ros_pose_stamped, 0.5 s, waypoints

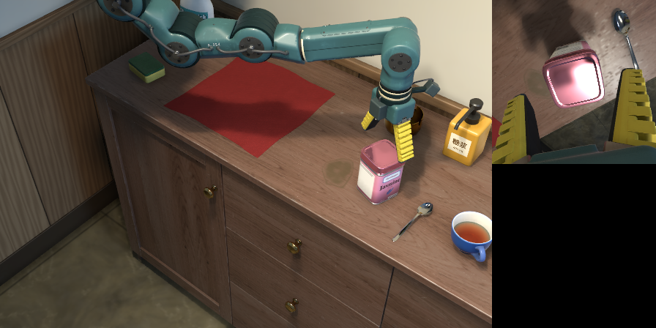R 217 -518 143, 0 -1 -100, -34 -94 1, 92. Base. Camera -734 -974 1082, 53 48 -70, 65 -76 -2
pose: {position: {x: 0.2172, y: -0.5181, z: 0.1426}, orientation: {x: 0.985, y: -0.171, z: 0.001, w: 0.004}}
gripper: {position: 0.0920}
base: {forward: 0.0000, left: 0.0000, turn_left: 0.000}

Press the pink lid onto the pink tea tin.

pose: {position: {x: 0.2137, y: -0.5128, z: 0.2216}, orientation: {x: 0.985, y: -0.171, z: 0.000, w: 0.001}}
base: {forward: -0.0001, left: 0.0000, turn_left: 0.000}
